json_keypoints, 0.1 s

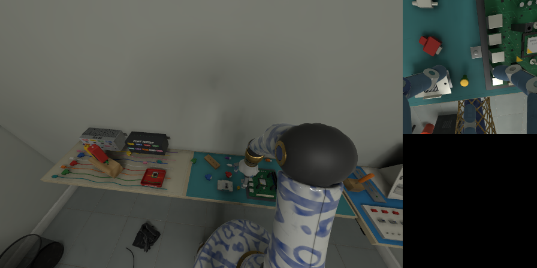R 415 127 89, 1 -1 -100, -35 -94 0, 71, tips 0 -43 146, 37 22 146, -37 22 147. Base. Head 25 45. Camera 14 186 754, 64 30 -71, 42 -91 0
{"arm": {"points": [413.9, 127.5, 208.8, 430.6, 169.1, 88.7, 398.7, 84.4, 88.9], "thumb": [0.0, -43.3, 146.4], "index": [37.2, 21.9, 146.4], "middle": [-37.5, 21.7, 146.6]}, "base": [0.0, 0.0, 0.000], "head": [0.438, 0.787]}

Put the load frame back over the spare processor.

{"arm": {"points": [384.9, 172.6, 201.6, 384.9, 217.8, 81.5, 383.9, 127.1, 81.6], "thumb": [0.0, -43.0, 146.4], "index": [37.5, 22.1, 146.4], "middle": [-37.0, 21.2, 147.2]}, "base": [0.0, -0.1, 0.000]}
